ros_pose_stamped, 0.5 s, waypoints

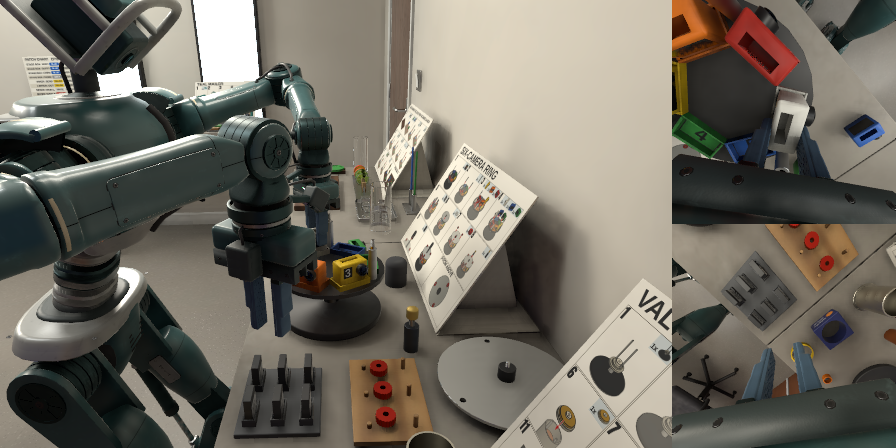R 347 -314 198, 0 0 -100, 87 -50 0, 24. L 391 78 137, 0 0 -100, -50 87 0, 29. Base. Camera 424 -774 505, 1 93 -37, 100 -2 -2
right_pose: {position: {x: 0.3465, y: -0.3143, z: 0.1982}, orientation: {x: -0.865, y: -0.501, z: 0.000, w: 0.001}}
right_gripper: {position: 0.0241}
left_pose: {position: {x: 0.3911, y: 0.0782, z: 0.1368}, orientation: {x: 0.258, y: -0.966, z: 0.002, w: 0.001}}
left_gripper: {position: 0.0295}
base: {forward: 0.0000, left: 0.0000, turn_left: 0.000}

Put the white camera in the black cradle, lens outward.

right_pose: {position: {x: 0.3465, y: -0.3141, z: 0.1983}, orientation: {x: -0.865, y: -0.501, z: 0.000, w: 0.001}}
left_pose: {position: {x: 0.3918, y: 0.0781, z: 0.1298}, orientation: {x: 0.257, y: -0.966, z: 0.002, w: 0.000}}
left_gripper: {position: 0.0445}
base: {forward: -0.0002, left: 0.0000, turn_left: 0.000}
